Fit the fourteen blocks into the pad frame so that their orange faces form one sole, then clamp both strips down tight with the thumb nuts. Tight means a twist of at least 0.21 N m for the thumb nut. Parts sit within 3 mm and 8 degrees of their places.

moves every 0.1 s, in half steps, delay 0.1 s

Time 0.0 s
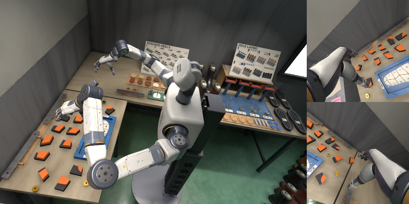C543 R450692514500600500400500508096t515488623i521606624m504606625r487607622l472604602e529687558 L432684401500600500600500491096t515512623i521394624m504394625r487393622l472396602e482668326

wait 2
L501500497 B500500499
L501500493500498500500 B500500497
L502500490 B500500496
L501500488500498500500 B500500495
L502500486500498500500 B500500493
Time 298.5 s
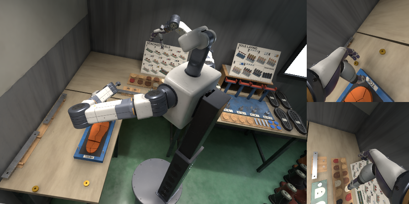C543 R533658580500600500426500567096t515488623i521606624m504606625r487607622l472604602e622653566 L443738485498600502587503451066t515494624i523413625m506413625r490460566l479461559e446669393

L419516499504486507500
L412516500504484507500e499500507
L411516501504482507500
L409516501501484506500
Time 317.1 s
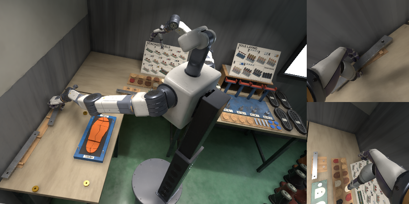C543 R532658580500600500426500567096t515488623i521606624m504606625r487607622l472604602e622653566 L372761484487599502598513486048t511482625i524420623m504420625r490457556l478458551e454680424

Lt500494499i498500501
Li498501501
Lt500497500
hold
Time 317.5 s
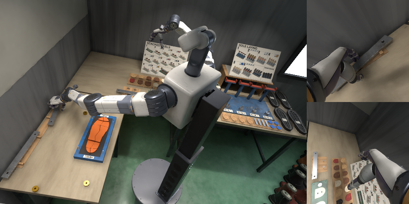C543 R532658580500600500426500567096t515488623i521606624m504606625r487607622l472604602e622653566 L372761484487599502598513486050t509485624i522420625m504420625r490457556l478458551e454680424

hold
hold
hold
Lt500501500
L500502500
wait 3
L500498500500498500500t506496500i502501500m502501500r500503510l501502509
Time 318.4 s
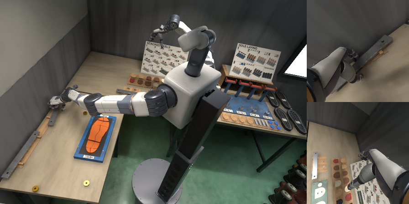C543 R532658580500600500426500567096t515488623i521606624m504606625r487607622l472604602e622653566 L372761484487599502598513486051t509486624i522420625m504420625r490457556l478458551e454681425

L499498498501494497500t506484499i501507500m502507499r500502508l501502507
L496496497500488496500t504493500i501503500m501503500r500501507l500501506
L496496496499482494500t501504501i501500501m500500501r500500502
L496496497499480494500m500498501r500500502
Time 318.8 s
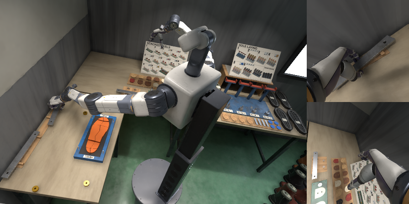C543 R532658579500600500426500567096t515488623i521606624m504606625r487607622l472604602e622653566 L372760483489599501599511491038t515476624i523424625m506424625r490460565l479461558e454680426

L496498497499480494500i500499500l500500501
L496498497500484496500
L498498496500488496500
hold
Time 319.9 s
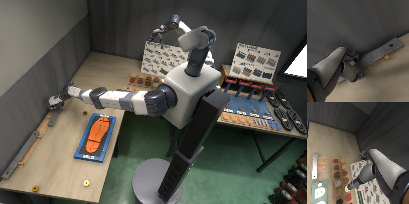C543 R532658580500600500426500567096t515488623i521606624m504606625r487607622l472604602e622653566 L371760482494600500600506506046t515484625i523422625m506423626r490459566l478461560e459680437

Lt500494500i500505500m500505500
Lt500495500i500505500m500505500
Lt500495500i500504500m500505500
Lt500495500i500505500m500501500
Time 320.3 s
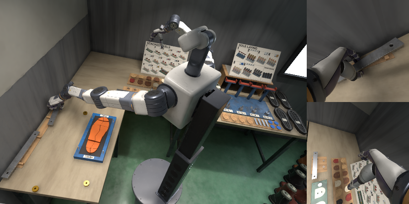C543 R532658580500600500426500567096t515488623i521606624m504606625r487607622l472604602e622653566 L371760483494600500600506507032t515476625i523429625m506429626r490459566l478461560e459680438

Lt500498500i500505500
Lt500494498i500502499m500504498r500500499
Lt501488497i499505499m500507498r500500497l501500498
Lt501483495i499507498m500509497
Lm500508498r500500497l501500497
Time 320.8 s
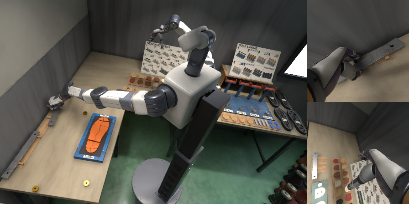C543 R532658580500600500426500567096t515488623i521606624m504606625r487607622l472604602e622653566 L371760482494600500600506507027t515474624i523431625m506431625r490459564l479461558e459680438

Li499508498r500500497
Lr500500497l500500498
Lr500500497l500500498
hold
Lr500499497l500499498
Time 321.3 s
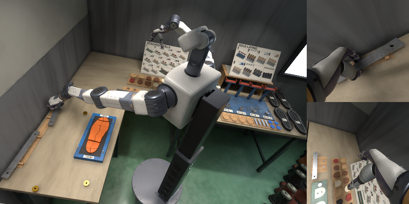C543 R532658580500600500426500567096t515488623i521606624m504606625r487607622l472604602e622653566 L371760482494600500600506507027t515473624i523431625m506431625r490460560l479461555e459680438

hold
Lr500499498l500499498
hold
hold
Lt502484496r499499499l500499499
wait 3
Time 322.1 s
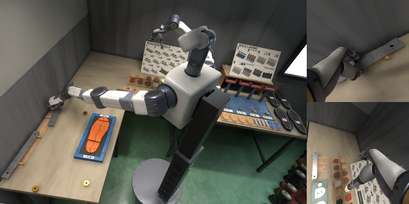C543 R532658580500600500426500567096t515488623i521606624m504606625r487607622l472604602e622653566 L371760482494600500600506507027t515474624i523431625m506431625r490458556l478458551e459680438

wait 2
L500498500
L500496500
L500494500
L501492502
L501490502
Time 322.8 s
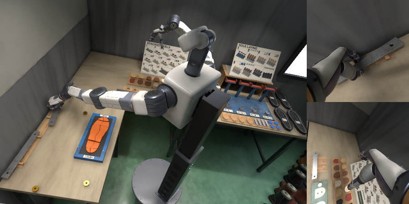C543 R532659580500600500426500567096t515488623i521606624m504606625r487607622l472604602e622653566 L371760482494600500600506507027t515474624i523431625m506431625r490458556l478458551e458680436

L501490502
L500492500
L500492500
L500494500
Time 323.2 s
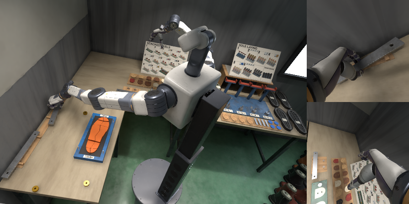C543 R532658580500600500426500567096t515488623i521606624m504606625r487607622l472604602e622653566 L372758483494600500600506507027t515474624i523431625m506431625r490458556l478458551e457679433

hold
hold
hold
hold
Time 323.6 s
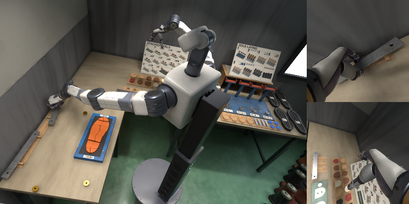C543 R532658580500600500426500567096t515488623i521606624m504606625r487607622l472604602e622653566 L372758483494600500600506507027t515474624i523431625m506431625r490458556l478458551e456679433

hold
hold
L500494500
L500490500
L500482500
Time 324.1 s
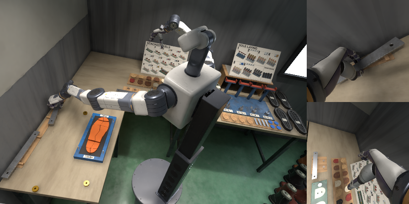C543 R532659580500600500426500567096t515488623i521606624m504606625r487607622l472604602e622653566 L371757483494600500600506507027t515474624i523431625m506431625r490458556l478458551e456678432

L502474499
L501464497
L503458496
L514458488500502500500t500484496r500499499e472474445
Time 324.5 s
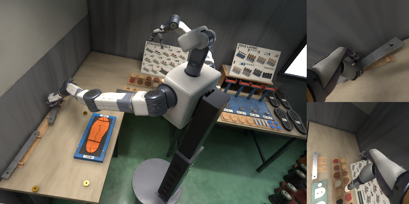C543 R532658580500600500426500567096t515488623i521606624m504606625r487607622l472604602e622653566 L372751482494600500600506507027t515474624i523431625m506431625r490458556l478458551e452676425

L529464478
L545476466500504500500
L553486459499504498500
L558492455499504498500
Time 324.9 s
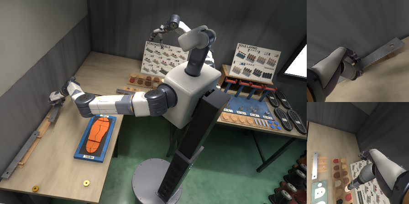C543 R532659580500600500426500567096t515488623i521606624m504606625r487607622l472604602e622652566 L378745477494600500600506505027t515473624i523431625m506431625r490457556l478458551e448672413

L559496457499504498500
L558500455499504498500e495490428
L555502454499504498500
L557502453499504498500
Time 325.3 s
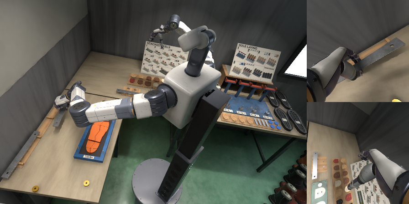C543 R532659580500600500426500567096t515488623i521606624m504606625r487607622l472604602e622653566 L392745467494600499600506502027t514473624i523431625m506431625r490457556l478458551e446670394

L559500457499506498500
L557498458
L558500459499504498500e506486450
L558500459500504500500
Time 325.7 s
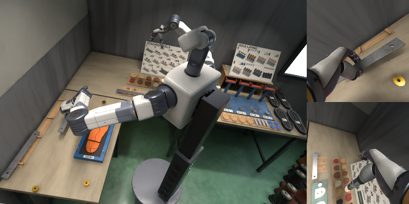C543 R532658579500600500426500567096t515488623i521606624m504606625r487607622l472604602e622653566 L404745458494600499600506498027t514473624i523431625m506431625r490457556l478458551e448669382

L558500459498504501500
L557500458497504499500t502485496m499508497
L557498458499504498500
L557498458499504498500
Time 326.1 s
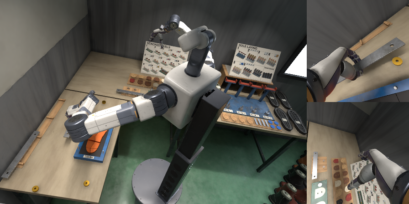C543 R532659580500600500426500567096t515488623i521606624m504606625r487607622l472604602e622653566 L415745450494600498600506495027t515474624i523431625m506431625r490457556l478458551e450667372

L557500458499506498500
L553500459e511484463
L550502461500504500500
L542500468
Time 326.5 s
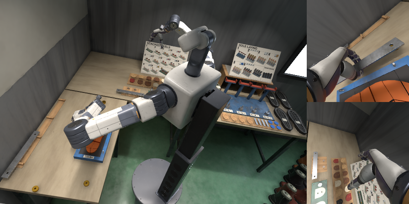C543 R532659580500600500426500567096t515488623i521606624m504606625r487607622l472604602e622653566 L427745441494600499600506492027t515474624i523431625m506432625r490457556l478458551e452664364

L536502473497502499500
L526508480497502499500
L516512487
L507512496
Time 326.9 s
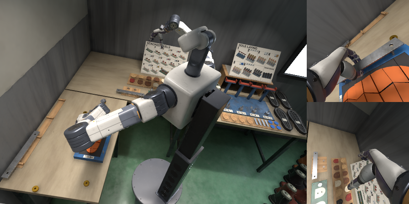C543 R532658580500600500426500567096t515488623i521606624m504606625r487607622l472604602e622653566 L432747437494600498599506491027t515474624i523431625m506432625r490457556l478458551e454664361

L502508499
L500504500
hold
hold
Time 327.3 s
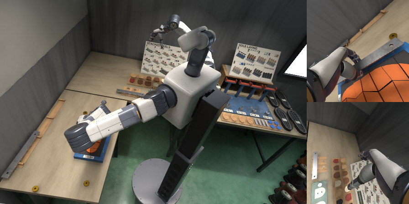C543 R532658580500600500426500567096t515488623i521606624m504606625r487607622l472604602e622653566 L432748437494600498599505491027t515474624i523431625m506432625r490457556l478458551e454664361

hold
hold
hold
hold
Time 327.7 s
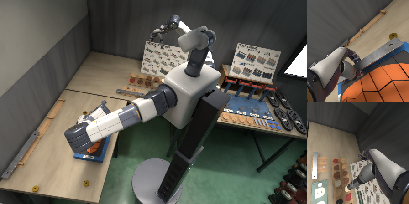C543 R532658580500600500426500567096t515488623i521606624m504606625r487607622l472604602e622653566 L432748437494600497599505491027t515474624i523431625m506432625r490457556l478458551e454664361

L501500497503502501500
L500502496
L502506495503502501500
L501506497503502501500
L501506497503502501500
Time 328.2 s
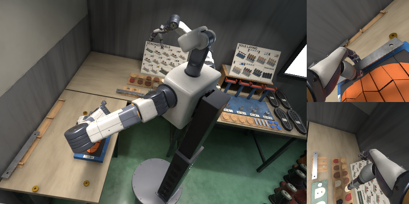C543 R532658579500600500426500567096t515488623i521606624m504606625r487607622l472604602e622653566 L433749436494600499599506490027t515474624i523431625m506432625r490457556l478458551e455664360

L502506499
L502506499
L502504499t500485496i500508498
L500502500
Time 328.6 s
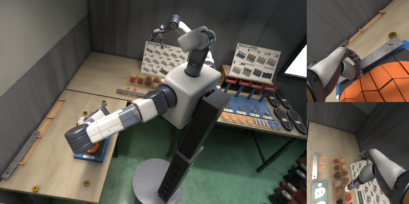C543 R532658580500600500426500567096t515488623i521606624m504606625r487607622l472604602e622653566 L433750436493600500599506489027t515474624i523431625m506432625r490457556l478458551e455665360

hold
hold
hold
hold
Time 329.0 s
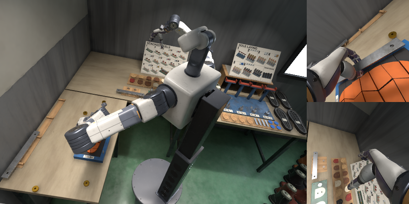C543 R532658580500600500426500567096t515488623i521606624m504606625r487607622l472604602e622653566 L433751436494600500599506489027t514474624i524432625m506432625r490457556l478458551e455665360

hold
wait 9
L500500500501498502500
hold
L501500502498498501500
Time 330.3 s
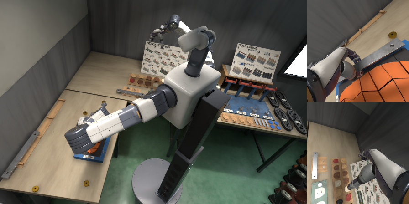C543 R532658580500600500426500567096t515488623i521606624m504606625r487607622l472604602e622653566 L433751436493600500599507490027t514474624i524432625m506432625r490457556l478458551e455665360

L501500502498498501500
L501498502500496500500
L500498500
L500500500t502484496m500507498
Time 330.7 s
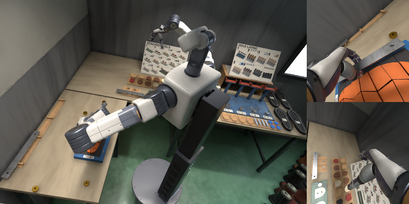C543 R532659580500600500426500567096t515488623i521606624m504606625r487607622l472604602e622653566 L433751436493600500599507492027t514474624i524432625m506432625r490457556l478458551e455666361

hold
hold
hold
hold
